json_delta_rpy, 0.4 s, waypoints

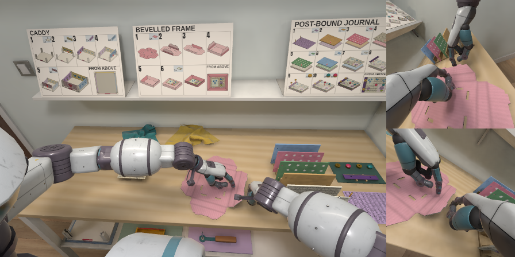R 522 -395 826, -11 1 -99, 99 -10 -11, 0, tips 44 96 117, 41 136 150, 7 50 80. L 607 -235 829, 2 -4 -100, -38 92 -4, 0, tips 45 -96 117, 40 -133 151, 8 -50 80. Base. Camera 35 -251 1653, 75 13 -65, 13 -99 -5

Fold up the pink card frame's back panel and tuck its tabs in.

{"right": {"position": {"x": 0.3, "y": 3.9, "z": -2.6}, "rotation": {"roll": 0.1, "pitch": 0.9, "yaw": -0.2}, "thumb": {"thumb_x": -0.1, "thumb_y": 0.0, "thumb_z": 0.0}, "index": {"index_x": -0.5, "index_y": -0.2, "index_z": 0.1}, "middle": {"middle_x": 0.0, "middle_y": -0.5, "middle_z": 0.1}}, "left": {"position": {"x": -0.9, "y": -2.0, "z": -5.1}, "rotation": {"roll": 0.2, "pitch": 0.4, "yaw": 0.3}, "thumb": {"thumb_x": -0.1, "thumb_y": 0.2, "thumb_z": 0.5}, "index": {"index_x": -0.1, "index_y": -3.5, "index_z": -1.4}, "middle": {"middle_x": 0.0, "middle_y": 0.0, "middle_z": -0.1}}, "base": {"forward": -0.1, "left": 0.1, "turn_left": 0.0}}
